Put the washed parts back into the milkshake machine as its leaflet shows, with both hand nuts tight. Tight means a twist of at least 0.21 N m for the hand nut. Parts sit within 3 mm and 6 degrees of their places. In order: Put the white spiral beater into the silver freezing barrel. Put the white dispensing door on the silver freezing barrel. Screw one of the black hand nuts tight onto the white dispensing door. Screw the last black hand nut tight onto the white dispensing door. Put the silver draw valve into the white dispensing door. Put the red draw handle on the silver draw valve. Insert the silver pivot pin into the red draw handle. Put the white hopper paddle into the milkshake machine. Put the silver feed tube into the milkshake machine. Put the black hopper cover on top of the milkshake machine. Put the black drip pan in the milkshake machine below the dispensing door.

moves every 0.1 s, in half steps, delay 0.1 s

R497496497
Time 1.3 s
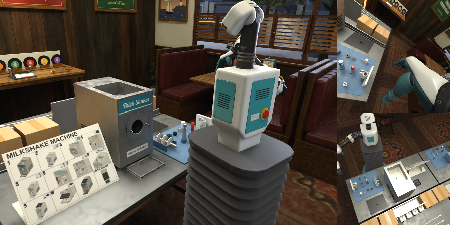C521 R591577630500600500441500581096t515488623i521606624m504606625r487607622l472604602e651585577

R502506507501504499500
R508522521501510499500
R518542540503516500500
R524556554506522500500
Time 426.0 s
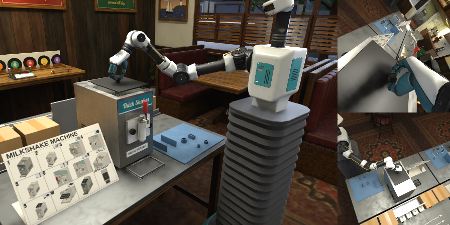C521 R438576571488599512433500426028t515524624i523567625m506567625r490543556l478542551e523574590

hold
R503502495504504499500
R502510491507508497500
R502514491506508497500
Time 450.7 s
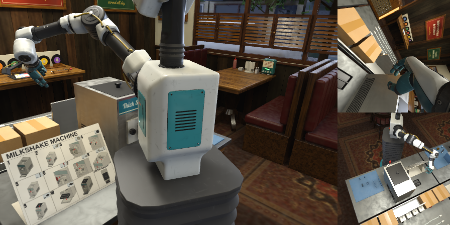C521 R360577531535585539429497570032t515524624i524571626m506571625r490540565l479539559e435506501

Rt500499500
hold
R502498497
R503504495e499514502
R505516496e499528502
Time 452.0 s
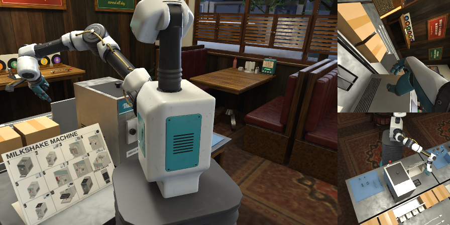C521 R360596531535585539429497570034t515523625i524571625m506571625r490540566l479539559e435525501

R503538499e498548503
R503540499e497550505
R502538497e498550503
R502542497e497552505
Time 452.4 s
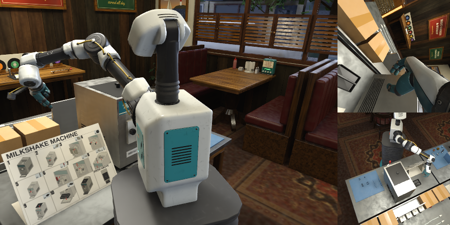C521 R360605531535585539429497570034t515523625i524571625m506571625r490540566l479539559e435533502

R502540497e497552505
R503542499501500498500e497552505
R503540499e498552506
R503546499e497554508
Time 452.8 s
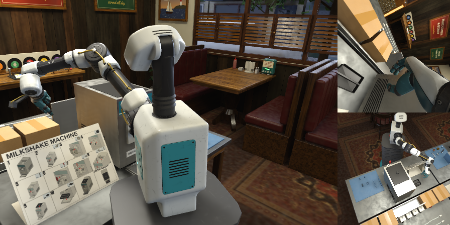C521 R360614531536585539429498570034t515523625i524571625m506571625r490540566l479539559e434543503

R504542498e499554509
R504544498e499554509
R504542498e499554509
R503538499e501552510
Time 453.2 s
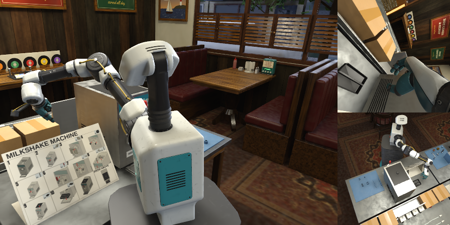C521 R360623531536585539429498570034t515523625i524571625m506571625r490540566l479539559e434553504

R504540498e501554510
R504540498e500556512
R503542499e500558512
R503538499e501558513
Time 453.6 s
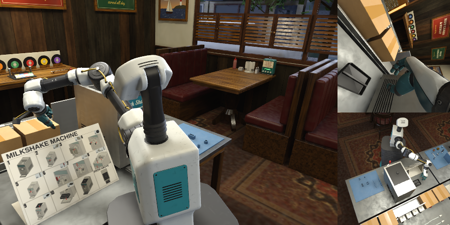C521 R360632531536585539429498570034t515523625i524571625m506571625r490540566l479539559e435563506

R504530498499500502500e506556513
R504518498e507546512
R506506499
hold
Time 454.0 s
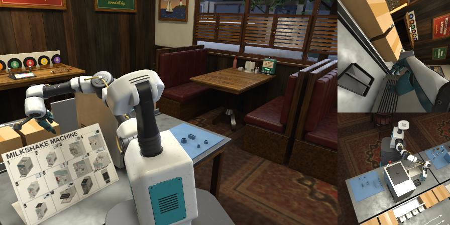C521 R360636531535585538429498570034t515523625i524571625m506571625r490540566l479539559e436571508

hold
hold
R501500498
hold
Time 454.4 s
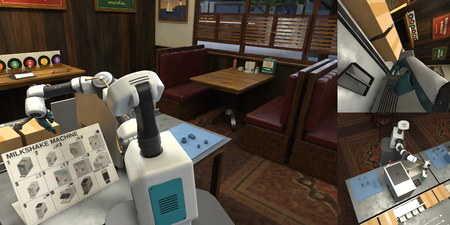C521 R360636531535585538429498570034t515523625i524571625m506571625r490540566l479539559e436571508

R501504496
R496522488
R490546482501498498500
R480570482498498496500
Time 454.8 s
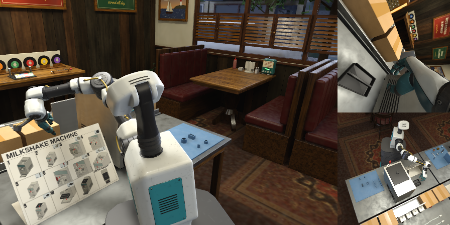C521 R359641529535585539429498570034t515522625i524571625m506571625r490540566l479539559e434571506

R471584486496498495500
R466592490495498497500
R469592489494496498500
R478590483
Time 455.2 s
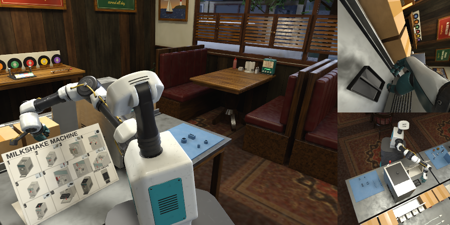C521 R352658527538585537428502569034t515522625i524571625m506571625r490540566l479539559e422575499

R485582479496498502500
R495566475498498503500
R501546477
R505524484
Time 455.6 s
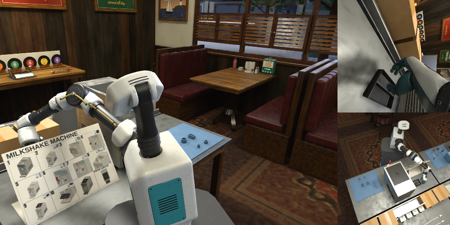C521 R350672522536586536427503568034t515522625i524571625m506571625r490540566l479539559e415580493

R504506493499500502500
hold
hold
hold
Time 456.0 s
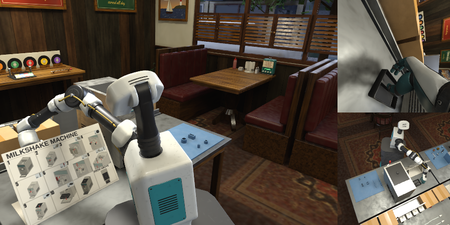C521 R350674522536586535427503568034t515522625i524571625m506571625r490540566l479539559e414580493

hold
R503496499
hold
R503496502
hold
R503496499
hold
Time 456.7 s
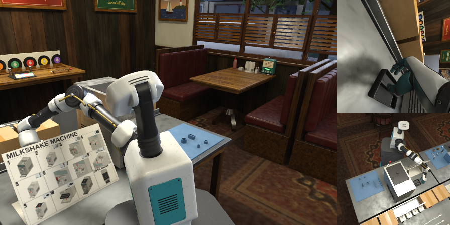C521 R350674522536587535427503568034t515522625i524571625m506571625r490540566l479539559e414580493

hold
R519510500
R536526504500502500500
R541538510
R532538514
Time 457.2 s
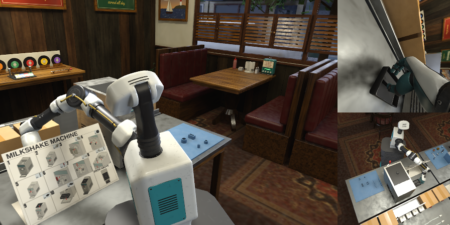C521 R355678523536587535427503569034t515522625i524571625m506571625r490540566l479539559e416582496

R525536514
R518530509
R511516505
R506504502
